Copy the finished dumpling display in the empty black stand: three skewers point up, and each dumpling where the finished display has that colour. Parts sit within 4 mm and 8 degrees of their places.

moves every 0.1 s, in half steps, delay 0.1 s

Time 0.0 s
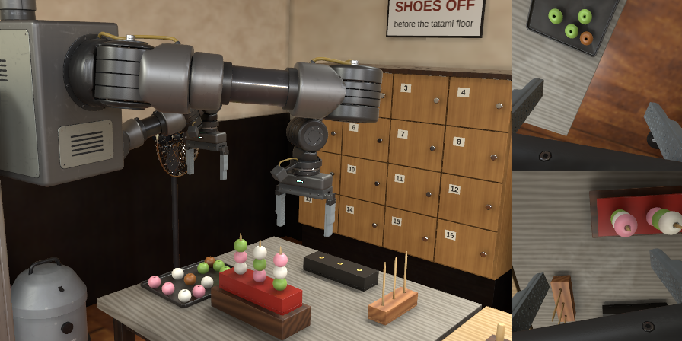C513 R525603554500600500417500555110e539521498 L462596650500600500417500555110e401564607

hold
B500500505
B500500516
B500500532
R496500505 L496500505 B500500548
L493500506 B500500560
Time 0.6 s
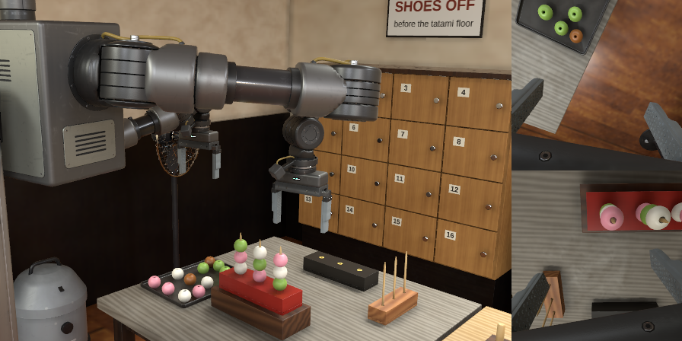C513 R523603562500600500413500550110e539521505 L453596655500600500413500550110e397564608

R495498507 B500500569
L496500500 B500500572
B500500572
L499500497 B500500568
B500500560
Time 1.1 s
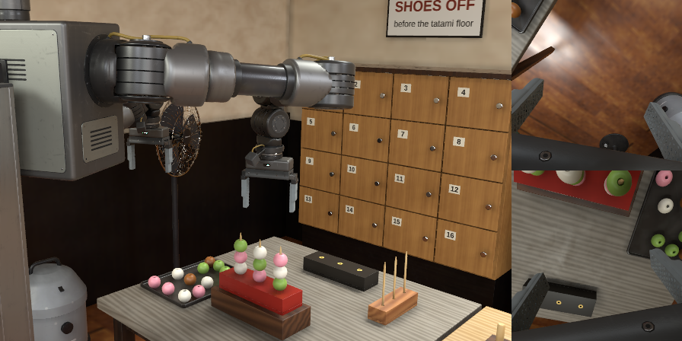C513 R504603597500600500404500527110e536521544 L414596669500600500404500527110e373564609

L501500498 B500500548
R501500498 B500500533
R503500497 L505498498 B500500517
R504500495
R507500494 L507498498
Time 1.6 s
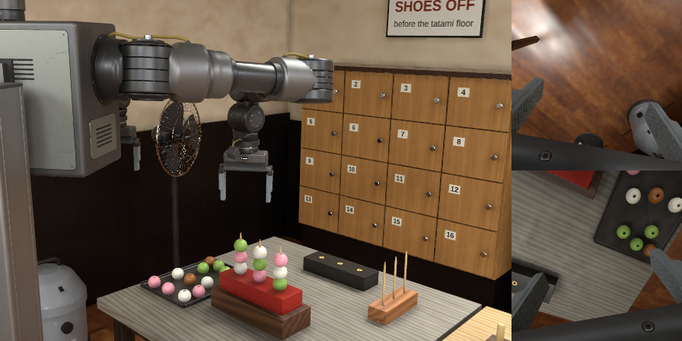C513 R491603612500600500401500514110e528521567 L393596671500600500401500514110e357564606

R503500497
hold
hold
hold
hold
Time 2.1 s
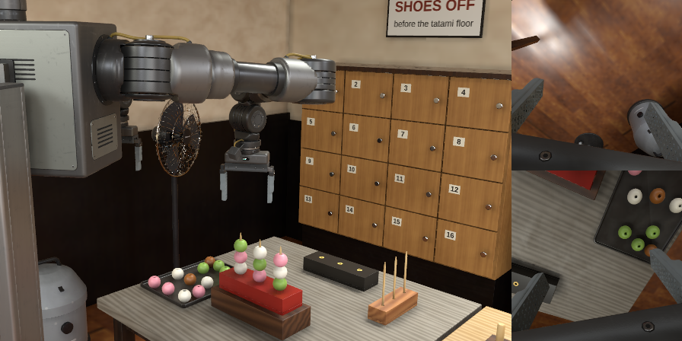C513 R492603612500600500401500514110e529521567 L393596671500600500401500514110e358564606

hold
R508502495500492500460
R517504489502482501460e510490485
R535506481503466499460e520478469
R553508473504450500460e527478451 Le500500500
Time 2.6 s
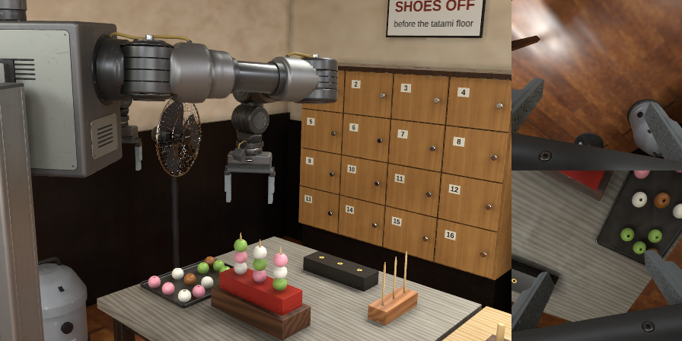C513 R495603610500600501400500502085e531519564 L393596671500600500401500514110e358564606

R571514461505434498460e534490434
R581516456506426496461
R584520453506420496500
R583516457504418495500
R581518456505418493500
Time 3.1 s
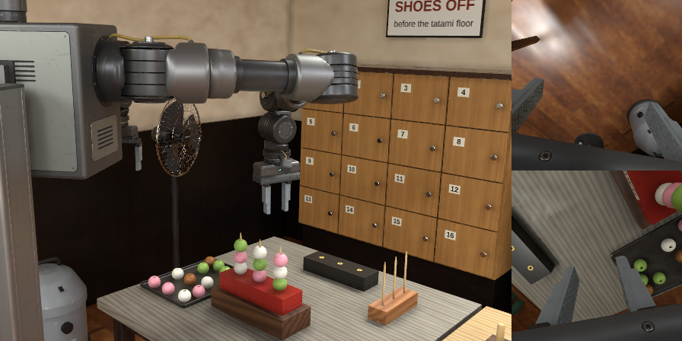C513 R515607599501600505419504442032e539518545 L394596671500600500401500514110e358564606

R582520454505418491500
R582518454505418491500
R584518455504418489500
R585518456502418488500
R585518456502418488500
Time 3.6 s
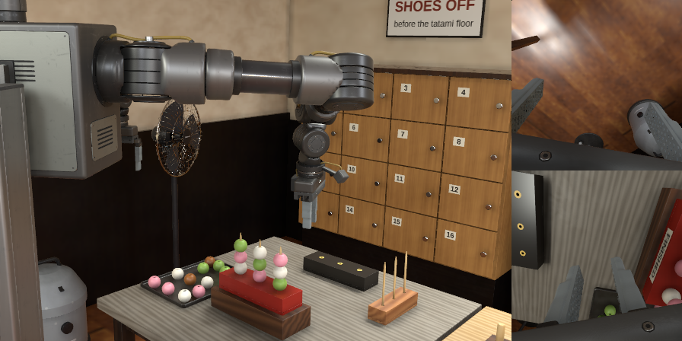C513 R536612588503599510477511403032e542519527 L393596671500600500401500514110e358564606

R588518454502418488500
R586518454503420486500
R585518456502420484500
R582520454502418484500
R581518456500418483500
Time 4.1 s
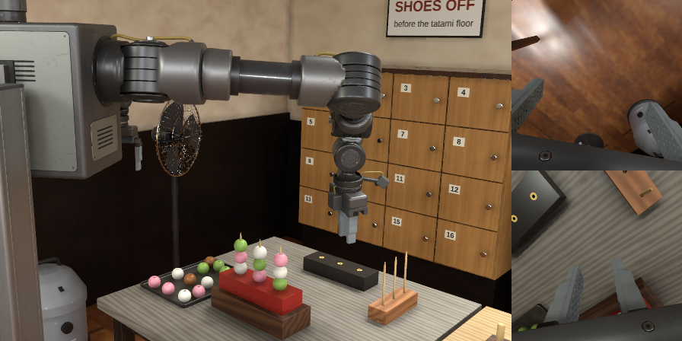C513 R556617578505599514540511409032e543518516 L393596671500600500401500514110e358564606

R581516456500420483500
R575512460500428483500
R566512463499440485500
R545508472498458489500
R528506483498472493500
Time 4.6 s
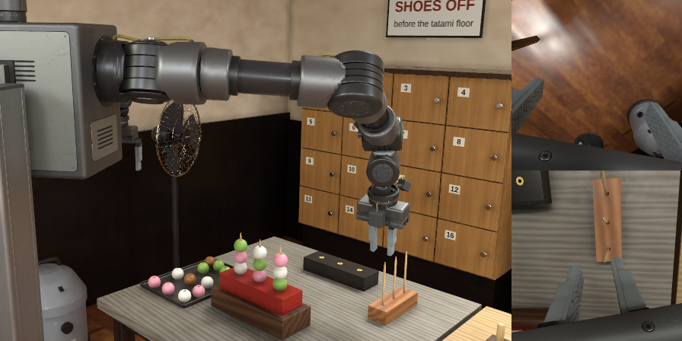C513 R574621568508598518586502448032e543518511 L393596671500600500401500514110e358564606

R514502492500486496500
hold
hold
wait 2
R495510502
R490524503497500501500
